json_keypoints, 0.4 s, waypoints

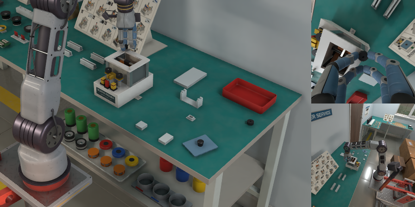R 823 75 153, 4 -6 -100, 84 54 0, 17, tips 19 -16 146, 18 17 146, -18 5 142, -18 -5 142. Base. Camera -389 -1053 1100, 62 51 -59, 64 -76 2
{"arm": {"points": [818.4, 82.0, 272.6, 807.0, 65.3, 152.9, 838.2, 85.3, 152.9], "thumb": [18.6, -16.0, 146.4], "index": [18.4, 17.1, 146.1], "middle": [-18.4, 4.9, 142.0], "ring": [-18.4, -4.9, 142.2]}, "base": [0.0, 0.0, 0.000]}

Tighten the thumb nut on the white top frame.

{"arm": {"points": [818.1, 81.2, 273.7, 812.4, 69.1, 153.9, 832.7, 78.4, 154.1], "thumb": [18.7, 11.0, 132.1], "index": [20.4, -18.9, 126.1], "middle": [-18.4, -19.3, 126.6], "ring": [-18.4, 20.2, 125.7]}, "base": [0.0, -0.1, -0.001]}
